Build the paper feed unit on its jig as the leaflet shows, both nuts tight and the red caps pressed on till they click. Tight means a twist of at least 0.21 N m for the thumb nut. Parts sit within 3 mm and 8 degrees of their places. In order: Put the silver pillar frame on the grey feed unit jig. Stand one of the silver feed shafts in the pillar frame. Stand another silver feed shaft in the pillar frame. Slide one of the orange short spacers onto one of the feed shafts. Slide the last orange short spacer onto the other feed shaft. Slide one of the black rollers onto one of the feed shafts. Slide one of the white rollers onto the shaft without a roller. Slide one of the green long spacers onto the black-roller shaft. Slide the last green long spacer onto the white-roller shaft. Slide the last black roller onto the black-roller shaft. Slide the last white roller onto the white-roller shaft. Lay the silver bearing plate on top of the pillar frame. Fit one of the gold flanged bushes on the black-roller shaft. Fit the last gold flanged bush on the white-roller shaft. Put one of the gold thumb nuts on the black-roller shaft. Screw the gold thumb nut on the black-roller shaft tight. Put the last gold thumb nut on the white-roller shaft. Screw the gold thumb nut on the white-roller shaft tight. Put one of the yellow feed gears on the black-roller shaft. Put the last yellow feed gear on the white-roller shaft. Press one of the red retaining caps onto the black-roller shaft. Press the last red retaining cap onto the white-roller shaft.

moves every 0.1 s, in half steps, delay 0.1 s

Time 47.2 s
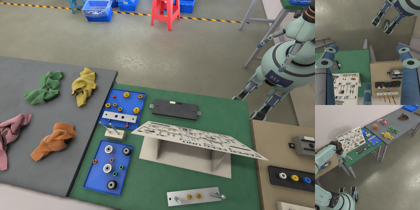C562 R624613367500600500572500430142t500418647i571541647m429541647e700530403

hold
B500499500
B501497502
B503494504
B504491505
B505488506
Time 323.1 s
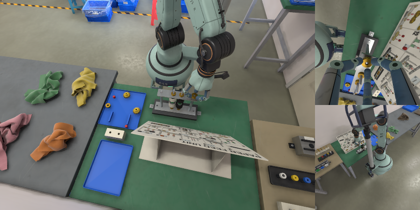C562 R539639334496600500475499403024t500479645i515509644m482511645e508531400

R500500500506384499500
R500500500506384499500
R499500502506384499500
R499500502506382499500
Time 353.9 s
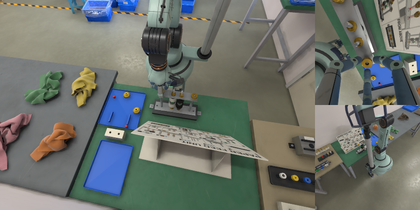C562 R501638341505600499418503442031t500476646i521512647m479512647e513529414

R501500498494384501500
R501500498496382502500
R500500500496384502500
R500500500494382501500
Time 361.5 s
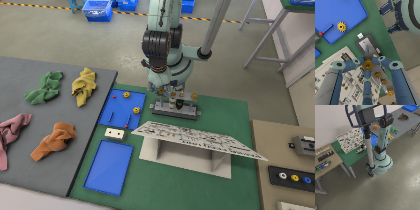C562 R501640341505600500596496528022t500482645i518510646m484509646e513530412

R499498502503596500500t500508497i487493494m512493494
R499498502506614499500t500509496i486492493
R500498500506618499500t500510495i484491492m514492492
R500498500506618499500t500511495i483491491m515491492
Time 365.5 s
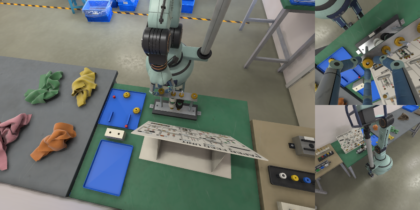C562 R501639341504600499536498407032t500476646i521512647m479512646e513529414

R498502499494382501500
R500504497494384501500
R501504498494382501500
R502506501496384502500
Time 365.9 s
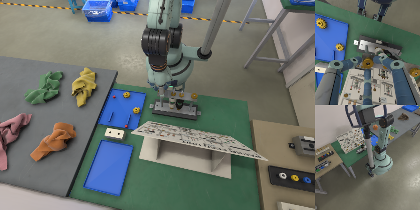C562 R501639341505600499595495469032t500476646i521512647m479512646e513529413

R500506500496394502500t500502500i498499500m501499500
R500506500497438500500t500507498i489494496m510494496
R500504500498478499500t500504500i496498500m503498500
Rt500509496i487493494m512493494
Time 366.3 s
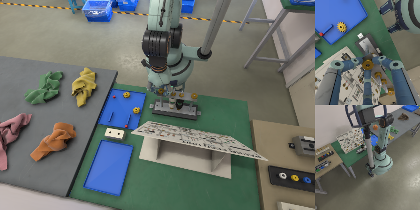C562 R501641341505600499596496529024t500480646i518510646m483510645e513530412

Rt500516492i478487486m521488487
Rt500513493i481489488m518490489
Rt500511495i482489490m517491491
Rt500511495i483489490
Rt500512494i482488489m517491490
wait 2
R498500499502550501500
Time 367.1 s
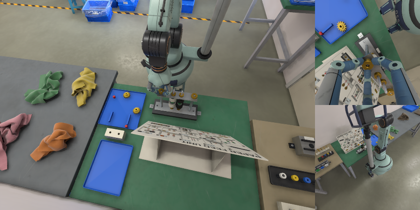C562 R502641341505600499595496530021t500481645i516510645m484509645e513530412

R498500499504598501500
R500500500506614499500t500513494i480488488m518489490
R499500502506616499500t500516492i477487485m520487487
R499500502506620499500t500518491i474485483m523486485
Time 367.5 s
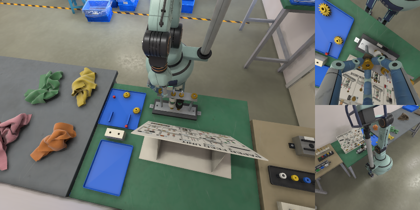C562 R501641341504600499596496473021t500481645i517509645m485510645e513530412

R499500502504618498500t500518490i474485482
R499498502504618498500
R499498502506618499500i474486483
R502498501506618499500
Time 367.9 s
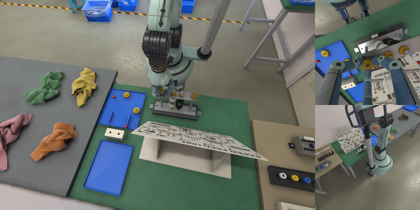C562 R501641341504600499539497408021t500482645i517509645m486509644e513530413

R502498501506616499500
R500498500504616498500
R501498498504616498500
R501498498506618499500
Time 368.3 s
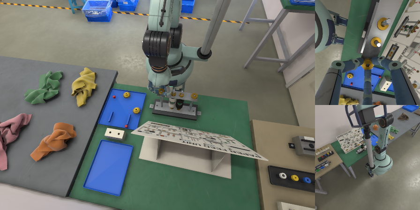C562 R501641341504600499454501411020t500481645i517509645m486509644e513530413

R500500500506618499500
R500498500504618498500
R500498500504618498500
R500498500506616499500
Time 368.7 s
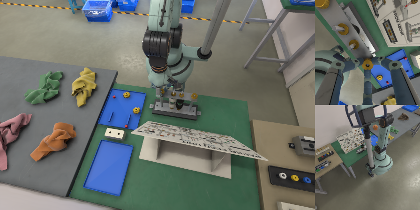C562 R501641341504600499402504481020t500481645i517509645m486509644e513530413

R500498500506618499500
R500500500504618498500
R500498500504610498500t500515493i480489488m517490490
R500498500503568500500t500505498i493496497m506496497
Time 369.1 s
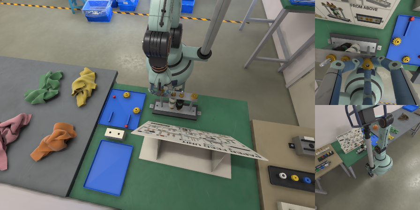C562 R502641341504600499423504563020t500481645i517509645m485509644e513530412

R498498499t500499500i501500500m500501500
R498496499500504500500t500498500i502501500m499501500
R500498500
hold
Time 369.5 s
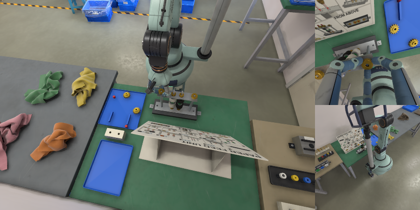C562 R502641341504600499445503584025t500479646i518510646m483510645e513530413

R500500500500492500500
R500496500498450499500
R499494502497406500500m502499499
R499494502494386501500t500501500
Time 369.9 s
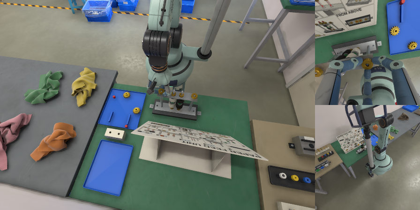C562 R502640341504600499433504575026t500478645i519510645m483510645e513530413

R500494500494382501500
R498496499494382501500t500502499
R498500499494384501500
R498500499494382501500m500501500
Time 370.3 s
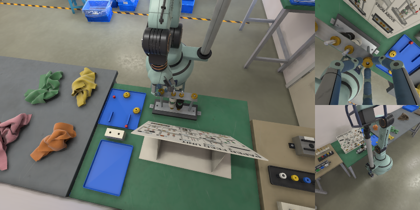C562 R501639341504600499400504497025t500479645i519510645m484509645e513529414

R500500500494384501500
R500500500494382501500
R500502500496384502500
R500500500496384502500t500499500m499500500
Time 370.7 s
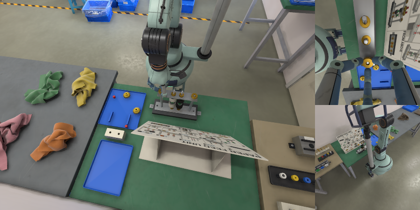C562 R501639341505600498440502420024t500480645i519510645m484510645e513529414

R500500500497384500500
R500500500494382501500m499500500
R501500498494382501500
R500500500494384501500
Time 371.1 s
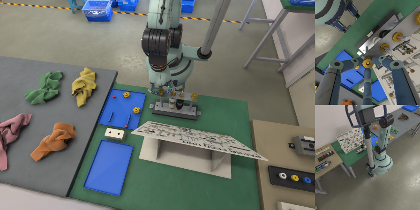C562 R501639341505600499523498403026t500479645i519510645m483510645e513529414

R500502500494382501500
R500502500496384502500t500499501i501501501m499501501
R502504501496382502500
R502506501494382501500
